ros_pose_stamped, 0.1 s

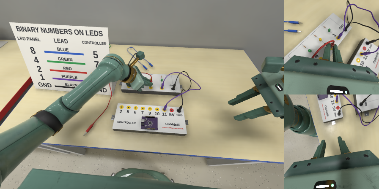R 367 -262 183, 0 35 -94, 100 0 0, 40. L 538 2 75, 34 -62 -71, -88 -48 0, 9. Base. Head 5 56. Camera 193 6 485, 56 5 -83, 9 -100 0
right_pose: {position: {x: 0.3666, y: -0.2618, z: 0.1835}, orientation: {x: -0.697, y: -0.695, z: -0.125, w: 0.125}}
right_gripper: {position: 0.0401}
left_pose: {position: {x: 0.5379, y: 0.0020, z: 0.0749}, orientation: {x: 0.796, y: -0.470, z: 0.328, w: 0.195}}
left_gripper: {position: 0.0091}
base: {forward: 0.0000, left: 0.0000, turn_left: 0.000}
head: {pan: 0.086, tilt: 0.977}

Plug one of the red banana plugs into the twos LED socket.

right_pose: {position: {x: 0.3667, y: -0.2617, z: 0.1834}, orientation: {x: -0.697, y: -0.695, z: -0.125, w: 0.125}}
left_pose: {position: {x: 0.5384, y: 0.0019, z: 0.0724}, orientation: {x: 0.796, y: -0.470, z: 0.329, w: 0.195}}
left_gripper: {position: 0.0000}
